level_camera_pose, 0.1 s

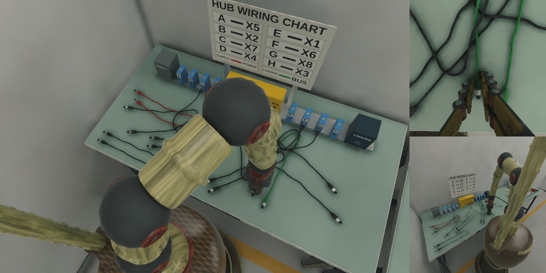R 102 1051 301, 0 100 0, 92 0 -39, 14. Base. Camera 1923, -8 89 45, 100 9 0
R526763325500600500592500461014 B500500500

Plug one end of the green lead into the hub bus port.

R525761325500600500592500461008
